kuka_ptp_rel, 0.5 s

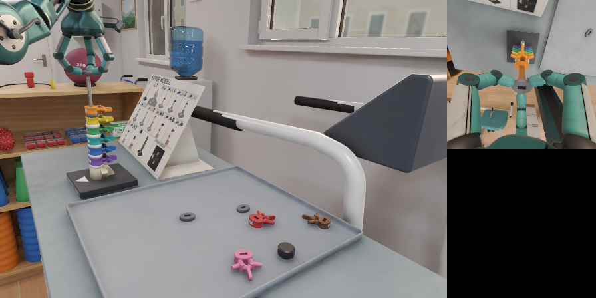R joints -44 41 90 15 -93 162, 446 393 1155, 1 0 -100, -38 -93 0, 28, tips 0 -22 136, 19 11 136, -19 11 136. Torso joints 841. Base. Camera 272 -439 1231, 55 77 -31, 82 -57 4

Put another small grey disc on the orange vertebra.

PTP_REL {A1 -0.02, A2 -0.46, A3 -0.38, A4 -0.02, A5 0.81, A6 -0.20}
GRIP(25.7)
SET_index({index_x -0.9, index_y 0.0, index_z 0.0})
SET_middle({middle_x -0.1, middle_y 0.0, middle_z -1.1})
